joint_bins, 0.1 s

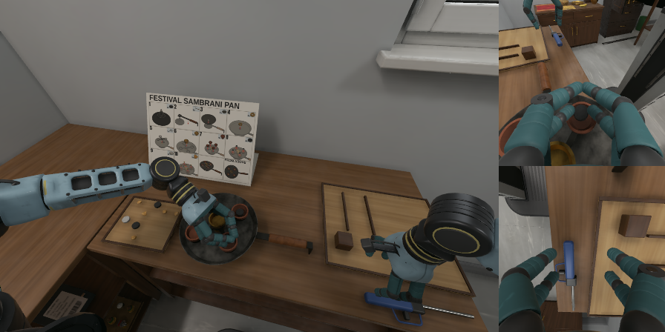R joints 53 75 -62 137 78 -91 57, 334 -247 105, 0 0 -100, 100 4 0, 66, tips 19 -41 132, 19 41 131, -19 41 131, -19 -41 131. L joints 68 69 -90 113 138 -61 -2, 336 112 120, -32 -80 -50, -93 37 0, 0, tips 19 7 131, 19 -6 131, -19 -18 131, -19 16 132. Torso joints 641. Base. Head 12 45. Camera 132 17 584, 69 15 -71, 21 -98 0

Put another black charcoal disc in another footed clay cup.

128 128 128 128 128 128 128 150 128 128 128 128 128 128 128 128 128 128 128 128 127 127 128 127 128 128 127 0 128 128 128 128 128 128 128 128 128 128 128 128 128 128 128 128 128 128
